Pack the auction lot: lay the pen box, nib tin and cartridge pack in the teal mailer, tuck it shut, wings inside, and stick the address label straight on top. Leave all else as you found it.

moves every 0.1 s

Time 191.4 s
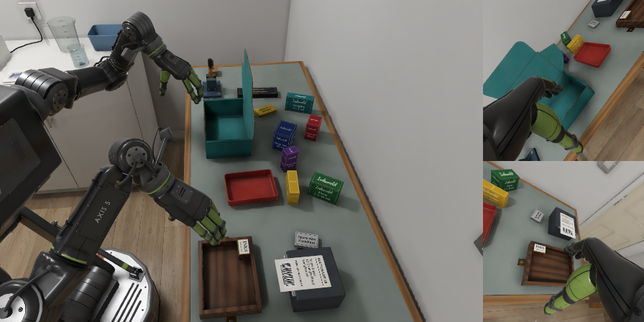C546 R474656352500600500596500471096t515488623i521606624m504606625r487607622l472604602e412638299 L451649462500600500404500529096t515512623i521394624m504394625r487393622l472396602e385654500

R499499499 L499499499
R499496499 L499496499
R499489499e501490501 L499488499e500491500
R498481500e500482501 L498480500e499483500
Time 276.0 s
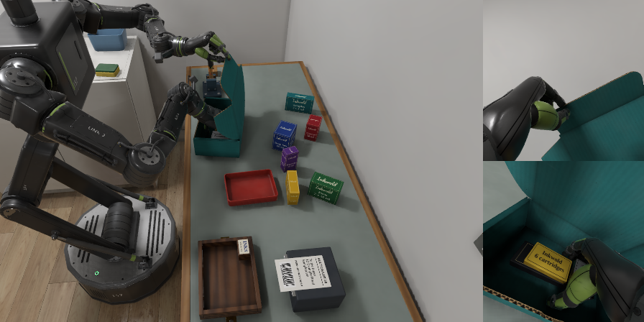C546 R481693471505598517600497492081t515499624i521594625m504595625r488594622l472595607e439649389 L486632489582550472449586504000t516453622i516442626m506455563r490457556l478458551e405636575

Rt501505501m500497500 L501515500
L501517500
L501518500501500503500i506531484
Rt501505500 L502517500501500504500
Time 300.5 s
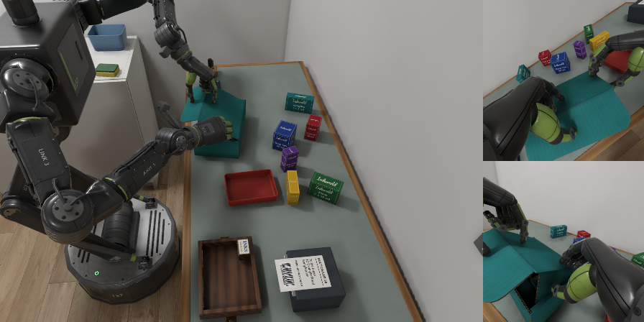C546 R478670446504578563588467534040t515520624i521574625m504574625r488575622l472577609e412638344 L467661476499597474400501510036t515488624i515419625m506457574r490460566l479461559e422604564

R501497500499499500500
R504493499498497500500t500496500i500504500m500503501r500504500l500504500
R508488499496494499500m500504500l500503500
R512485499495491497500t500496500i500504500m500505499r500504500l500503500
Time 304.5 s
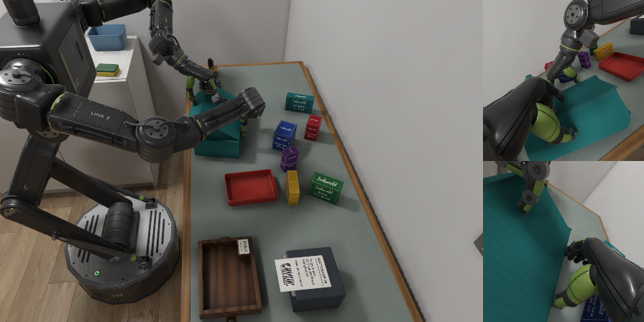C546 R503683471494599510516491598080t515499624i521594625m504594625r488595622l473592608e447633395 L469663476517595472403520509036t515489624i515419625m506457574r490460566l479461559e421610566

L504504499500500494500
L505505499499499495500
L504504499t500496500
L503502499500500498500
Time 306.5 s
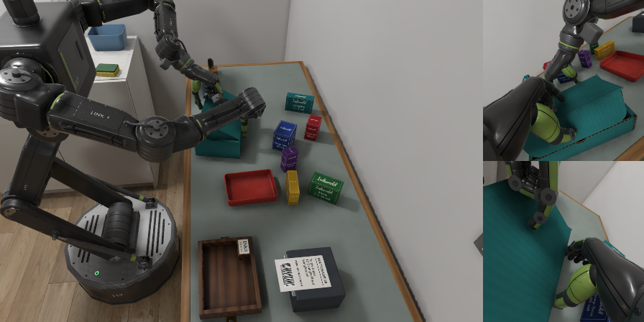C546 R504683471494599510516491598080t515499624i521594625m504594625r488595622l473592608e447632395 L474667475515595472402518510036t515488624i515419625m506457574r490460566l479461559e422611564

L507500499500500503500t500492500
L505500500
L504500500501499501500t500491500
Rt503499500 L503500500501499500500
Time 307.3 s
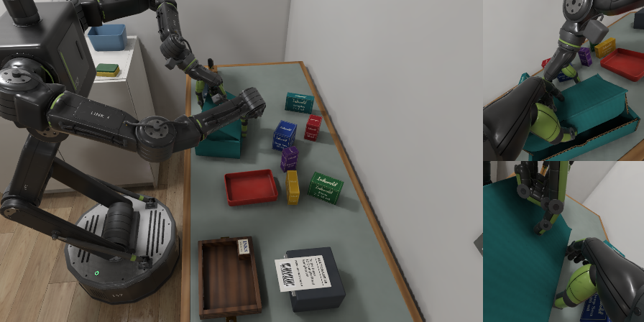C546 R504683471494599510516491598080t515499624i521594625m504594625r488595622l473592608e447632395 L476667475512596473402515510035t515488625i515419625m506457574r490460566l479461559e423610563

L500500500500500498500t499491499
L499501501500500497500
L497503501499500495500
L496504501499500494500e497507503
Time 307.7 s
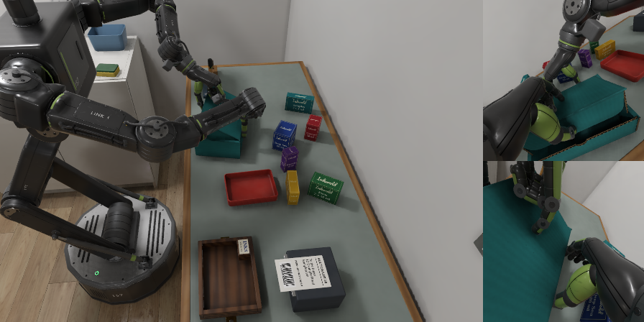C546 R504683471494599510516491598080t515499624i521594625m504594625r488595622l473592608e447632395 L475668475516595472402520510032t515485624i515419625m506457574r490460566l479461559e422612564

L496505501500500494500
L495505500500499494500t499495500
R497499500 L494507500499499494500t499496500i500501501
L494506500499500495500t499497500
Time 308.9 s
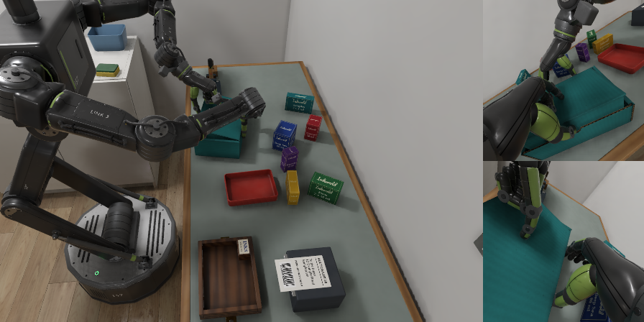C546 R503683471494599510516491598077t515501625i521592626m504594625r488595622l473592608e447632395 L471673476514595473402517510034t515485624i515414626m506457571r490460563l478460557e422615565

Rt501523500i500488501m500493500 L498503499501500507500t501490499i500511500m500500497r500499498l500500498
Rt501516500i500492501m500496500 L498504499501500508500t501489498i500512499r500499498l500500498e505491495
Rt501504499i500498500m501500500 L498503500501500508500t501488498i501514499m500500498r500499498l500500498
Rt500494500i500503500m500503500 L498503500501500508500t501487498i501515499m500499498r500499497l501499498
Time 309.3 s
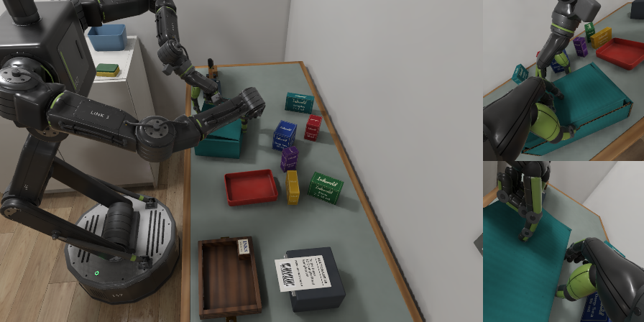C546 R503683471494599510516491598054t515518625i520585626m504589625r488595622l473592608e447632395 L471674476506596474401509510034t515484624i516414625m506456568r490459561l478460555e423612563

Rt500490500i501505499 L498504500501500508500t501485498i501517499m500499498
Rt500489500i501505500m500503500 L498505500500500508500i501518499m500500497r500499497l500499498
Rt500491499i501505499 L498506500500500507500i500517499m500500497l500500498
Rt500493499m500502500 L499503499501500506500t501496499i500506499r500499498l500499498
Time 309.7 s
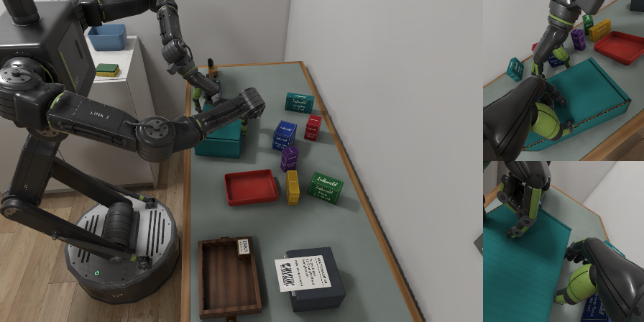C546 R503683471494599510516491598070t515507625i521590626m504592625r488595622l473593608e447632395 L470675476497597474401500510017t515474623i516429625m506456565r490458558l479459553e423611563

Rt500495500i500503500l500503499 L500501500501500505500t500494500i499503500m500499498r499499498
Rt500496500 L499501500t500505501i500496501
Ri500502500 L499501500500500502500t499515501i499487501m500501509r500502505l500502505
Li499485501
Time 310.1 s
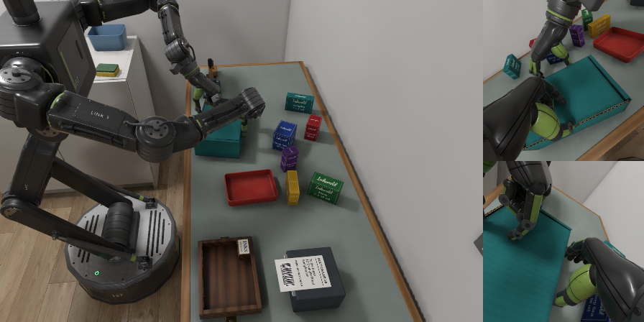C546 R503683471494599510516491598076t514502625i520593626m504593625r488595622l472595607e447632395 L470676476493596474401496510025t515481624i516425625m506456568r490459559l478460554e424610562

Rt501499500m500501500 Li499485500
L499500499i499488500m500500504r500500502
Rt501498500 Lr500500502l500500502
Lr500500502
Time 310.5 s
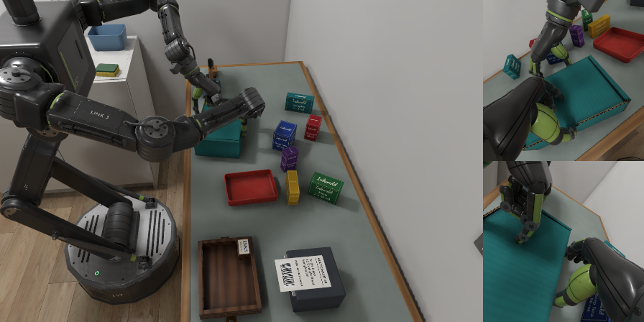C546 R503683471494599510516491598078t515501625i520593626m504594625r488595622l472595607e447632395 L470676476493596474401496510036t515487624i515416625m506457574r490459563l478460558e424610562

R500496499 L499499500i499496500r500500502
R501493499 L500496500r500500502l500500501
R503485497500501499500t500505500i500498500m500498500r500497500l500498501 L501491501501501500500i499499500l501501501
R503475495500502499500t501521500i500489501m500494500 L501484503501504499500i500504500
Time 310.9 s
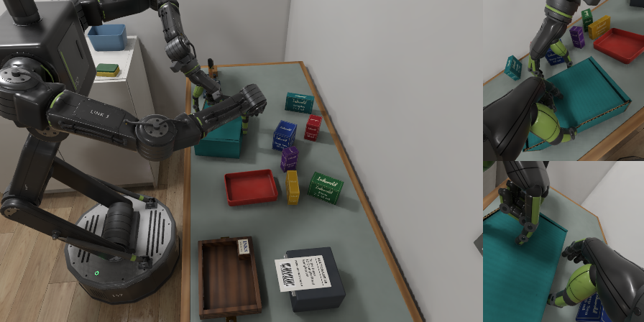C546 R505679470495599510517491598075t515503625i521592626m504593625r488594622l472595607e448631394 L471673476493597475401495511038t515487624i514413625m506457574r490459565l479461559e424609562

R500468490501503499500t500502500i500497500m500495500l500496502e502484485 L502481505500507497500i501506500
R495465485502503498500t500501499i500498499m500495500r500496500l500496502 L504481507500510495500
R490469477502504498500t499499499i500495499m500495500r500489500l500490501 L504482508501512494500e491488510
R485476470503505498500t500501499i500497500m500495500l500494501 L505483509501514493500i500501500
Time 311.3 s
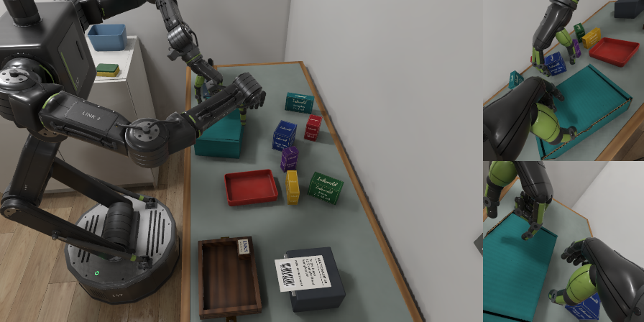C546 R502666463498599512522488597061t515509624i521585625m504586625r488586622l473586610e447625383 L473666480496597477404503527035t515487624i515418625m506457574r490459566l479461559e421604566

R482483464503506498500t500501500i500497500m500496500l500495500 L506487510501515494500
R482486461503506498500t501512500i500494500m500496500r500495500l500496500 L507490510500515494500
R482487460503505498500t500504500i500496500m500495500r500495500e477495458 L508493510500515493500
R481487462502505498500t500510500i500489500m500488500r500495500l500491500 L509496512501514493500
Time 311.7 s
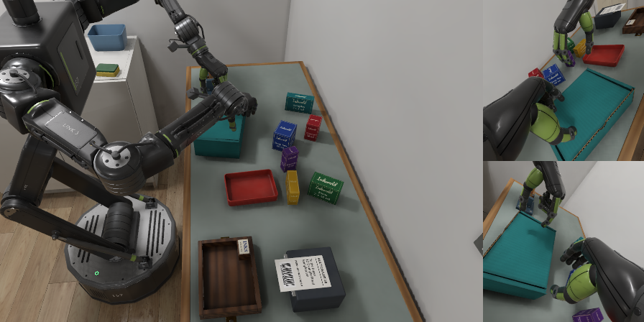C546 R495659446503599517530483594049t515516624i521580625m504581625r488578622l473581609e437623363 L477662484501598478413512548035t515487624i515418625m506457574r490459566l479461559e416602570

R482487464502505498500t500508499i500494500m500495500r500495500l500495500 L509496511501515493500
R485488468502504498500t500503500m500496500r500495500l500498500 L508497511501515493500
R488491476502503499500t500503500i500495500m500495500r500494499l500496500 L508497511501515493500
R492494485t500502500i500495500r500494499 L509498511501515493500
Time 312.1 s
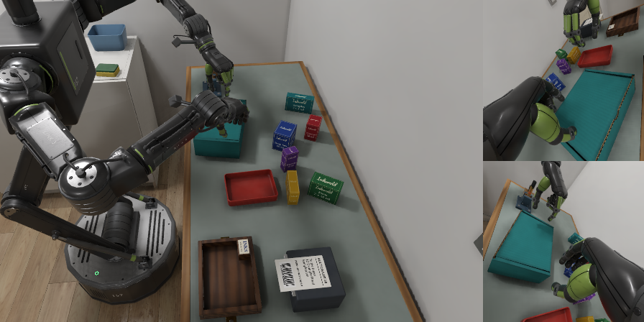C546 R489655433507598519535479591036t515522624i521572626m504572625r488572622l472575610e427621349 L481661489506598479428519567035t515487624i515419625m506457574r490459566l479461559e414601573

R496497493t500503500i500495500m500495500r500495500 L509498511500514493500
R498498498500500500500t500504500i501497500m500496500l500496500 L509498512500514493500
Rt500506499i500496499m500498499 L508497511501514493500
Rt501517496i500490498m500495499 L506497508501513494500
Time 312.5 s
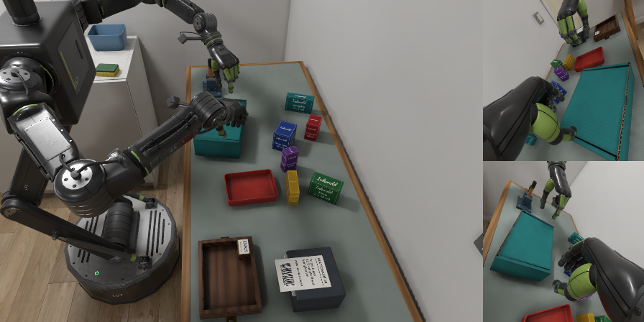C546 R489655432507598519535479591025t515527624i521567625m504568625r488568622l472570610e425621348 L486660493511597478445525580035t515487624i515419625m506457574r490459566l479461559e413608574

Rt500503500i500497500m500498500 L504498506500510496500
Rt500508498i500495499m500497499 L502498504500506497500
Rt499491502i500505501m500502500
Ri500505501 L500499501
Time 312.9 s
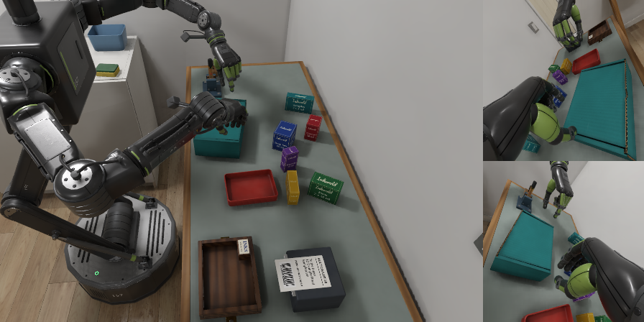C546 R489655432507598519535479591018t515532623i521564625m504566624r488568622l472570610e425621348 L487660495513596477452526584035t515487624i515419625m506457574r490459566l479461559e413611574

Rm500502501
L499499500
hold
R500499500
R503499498499501498500
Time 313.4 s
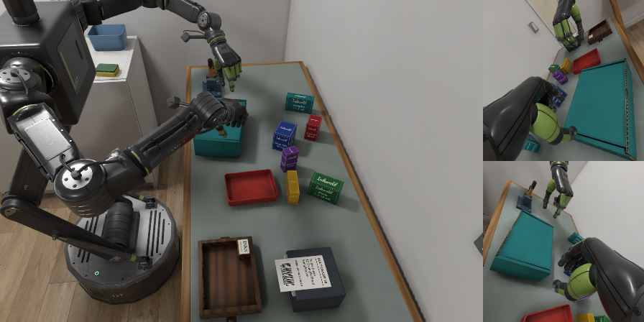C546 R489655432508598519535479591026t515526624i521567626m504567625r488568622l472570610e425621348 L487660495513596477452526584035t515487624i515419625m506457574r490459566l479461559e413611574

R508500495499502496500
R513501492499504494500
R519502487498505491500 L499499500500501500500
R525502483497506488500
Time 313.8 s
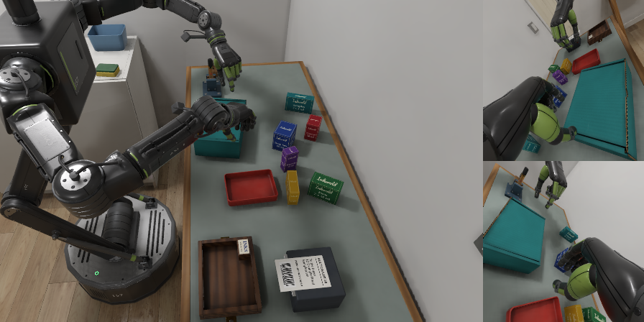C546 R497656427519597516538478590026t515526624i521567626m504567625r488568622l472570610e425621347 L487660495513596477453526584035t515487624i515419625m506457574r490459566l479461559e413612574

R530502478496507485500
R534501473495508482500
R536498469494508480500
R537496464492508478500
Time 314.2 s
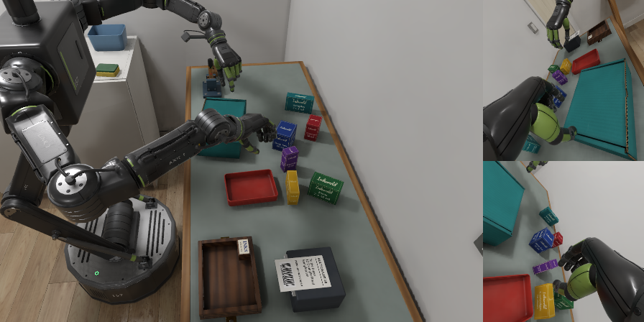C546 R514656414546588505542474587026t515526624i521567626m504567625r488568622l472570610e423622346 L487660495513596477453526584035t515487624i515419625m506457574r490459566l479461559e413612574

R537494459489508476500
R535491455487507475500
R532487453485506473500
R528485452483505473500
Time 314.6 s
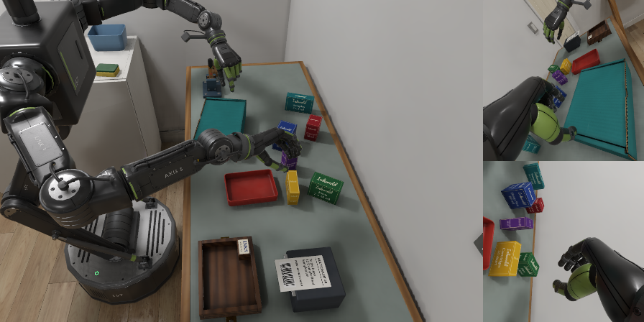C546 R530651393576563482541476588026t515526624i521567626m504567625r488568622l472570610e419624344 L487660495513596477453526584035t515487624i515419625m506457574r490459566l479461559e413612574

R523482453481503473500
R517480455479501473500
R510479458476499474500
R505479462474497476500
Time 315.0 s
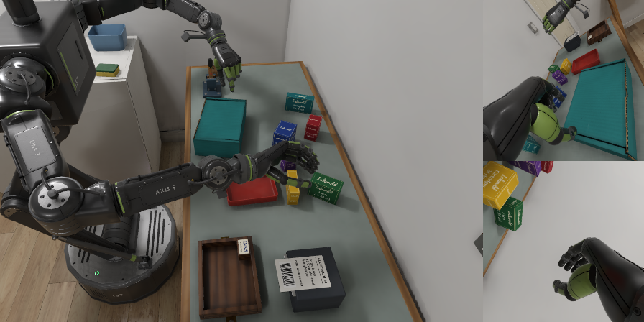C546 R538641373593520469534492594026t515526624i521567626m504567625r488568622l472570610e415626341 L487660495513596477453526584035t515487624i515419625m506457574r490459566l479461559e413612574

R500481467473496479500
R495485472471494482500e490500493
R491490478470492484500 Le501497499
R487495480467491486500
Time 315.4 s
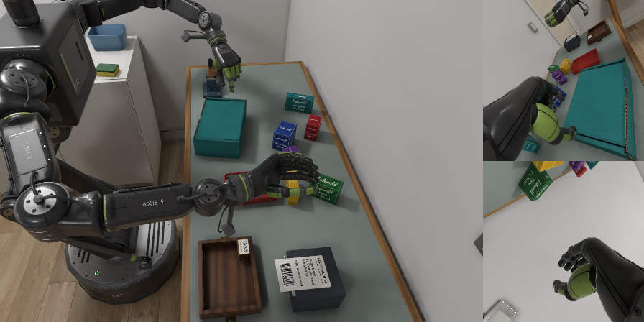C546 R536634362596483478526526593026t515526624i521567626m504567625r488568622l472570610e410626338 L487660495512596477453526584035t515487624i515419625m506457574r490459566l479461559e413611574

R485499481469490490500
R484508484470490494500e490496495
R483513484469490497500 L499499501
R481519483470489500500e490497495
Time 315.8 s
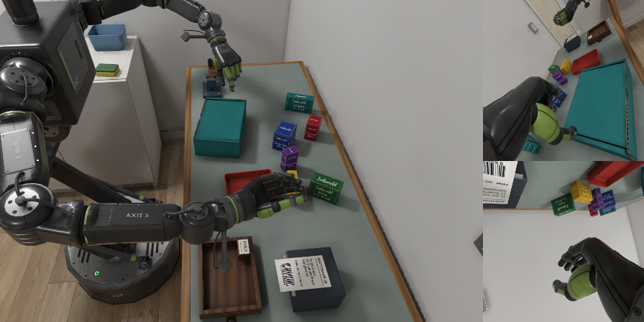C546 R529639355596471505516564575026t515526624i521567626m504567625r488568622l472570610e405623335 L487660495513596477453526584035t515487624i515419625m506457574r490459566l479461559e413610574

R480522481471490503500
R478526479472491506500e491497495
R478524477474491507500
R477526475476493508500
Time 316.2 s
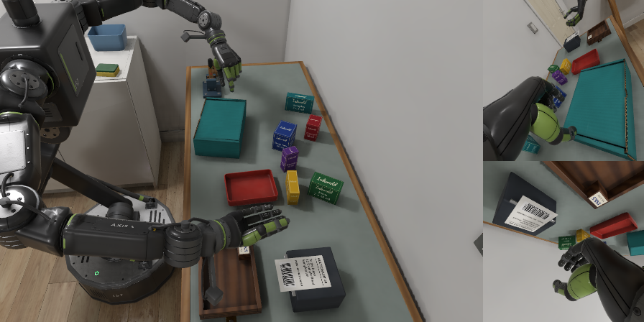C546 R520651346595486528500590544026t515526624i521567626m504567625r488568622l472570610e400621332 L487660495512597477453526584035t515487624i515419625m506457574r490459566l479461559e413611574

R477524473478494509500e493497497
R477524473480495510500
R478522473482496510500
R479517475484496510500
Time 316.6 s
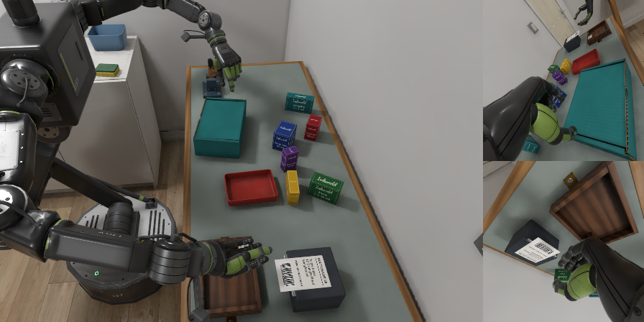C546 R510663334593510536484597516026t515526624i521567626m504567625r488568622l472570610e397619331 L487660495513596477453526584035t515487624i515419625m506457574r490459566l479461559e413611574

R481514477486497509500
R484511480489498507500
R486508483491499506500
R489505488493500505500
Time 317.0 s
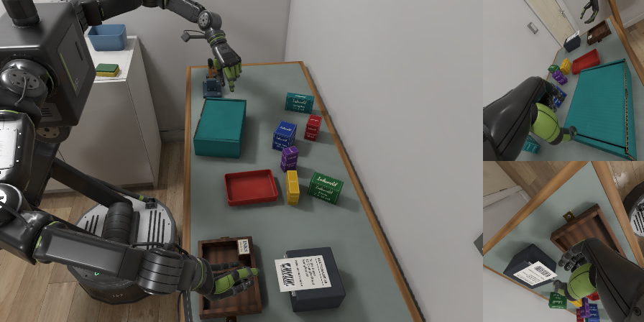C546 R503668325590525536473596500026t515526624i521567626m504567625r488568622l472570610e395618330 L487660495513596477453526584035t515487624i515419625m506457574r490459566l479461559e413611574

R492503493496500503500
hold
hold
R499498501499500500500
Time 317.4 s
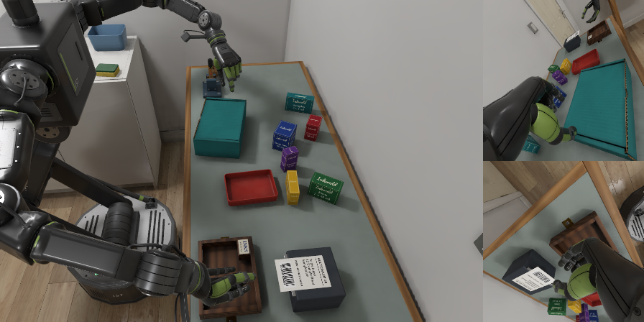C546 R502669324589528535471596497026t515526624i521567626m504567625r488568622l472570610e395617330 L487660495513596477453526584035t515487624i515419625m506457574r490459566l479461559e413611574

hold
R499498500500500500500
R502500502e504507502
R507503504500500499500
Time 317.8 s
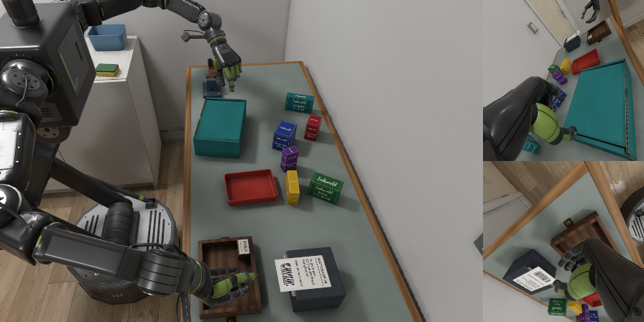C546 R503670324589528535471596497026t515526624i521567626m504567625r488568622l472570610e395618330 L487660495513596477453526584035t515487624i515419625m506457574r490459566l479461559e413611574

R513510508500500498500
R521515512500500497500
R525517514500500497500
R523513511500500497500
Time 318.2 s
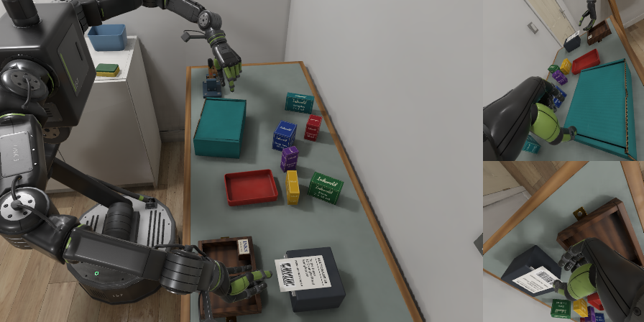C546 R513677329590525536475597497026t515526624i521567626m504567625r488568622l472570610e403625334 L487660495512597477453526584035t515487624i515419625m506457574r490459566l479461559e413611574

R519507509
R515503508
R512501507
R510500505
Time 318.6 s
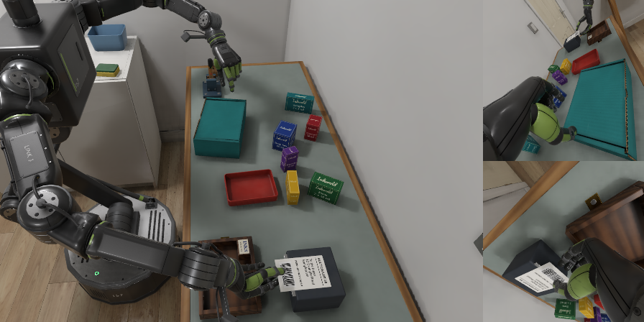C546 R520678331590523536476597497026t515526624i521567626m504567625r488568622l472570610e410628338 L487660495513596477453526584035t515487624i515419625m506457574r490459566l479461559e413611574

R508500504
R505500503m500501500
R502500502
hold
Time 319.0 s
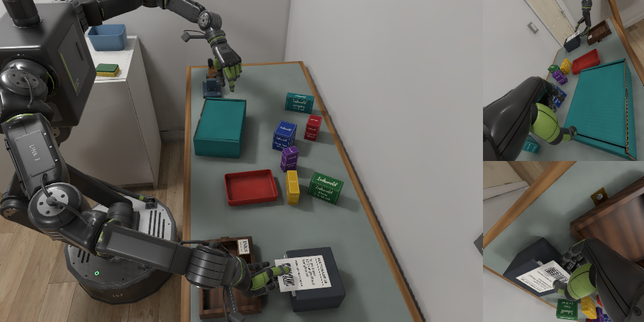C546 R522679332590524536476597497027t515526624i521567626m504567625r488568622l472570610e413629341 L487660495512597477453526584035t515487624i515419625m506457574r490459566l479461559e413611574

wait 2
R499498501
Rt500505500i500494500m500495500r500494500l500495500
hold
Ri500494500m500495500r500494500l500494500
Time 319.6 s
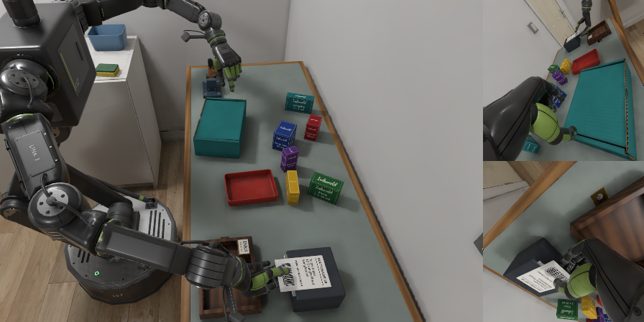C546 R522679332590524535476597497018t515530624i521562626m504563625r488563622l472565610e413629341 L487660495513596477453526584035t515487624i515419625m506457574r490459566l479461559e413611574

Rt500504500i500494500m500495500r500494500l500494500
Rt500503500i500494500m500495500r500494500l500494500
Rt500504500i500493499m500495500r500494500l500494500
Rt500504500i500493499m500495500r500494500l500494500
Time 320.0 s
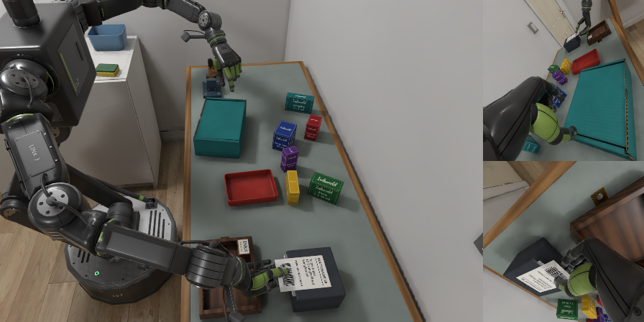C546 R522679332590524536476597497008t515534624i521555625m504558625r488556622l472558610e413629341 L487660495512596477453526584035t515487624i515419625m506457574r490459566l479461559e413611574

Rt500504500i500494500m500495500r500494500l500494500
Rt500504500m500495500
Rt500504500m500495500
Rt500504500
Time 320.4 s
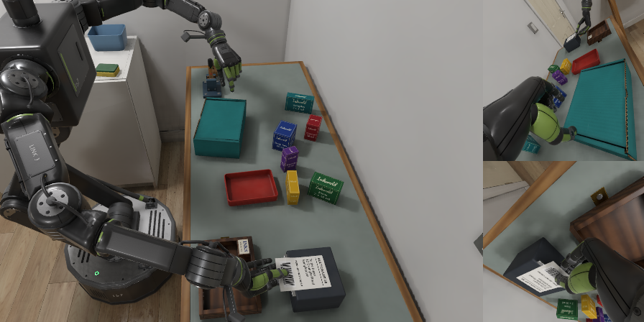C546 R522679332590524536476597497000t515538625i521551626m504552626r488551622l472553610e413629341 L487660495513596477453526584035t515487624i515419625m506457574r490459566l479461559e413611574

Rt500503499i500496498m500499499r500496499l501496500
Rt501509496i499492497m500498498
Rt501515494i499490496m500497497
Rt502517494i499490496m500496498
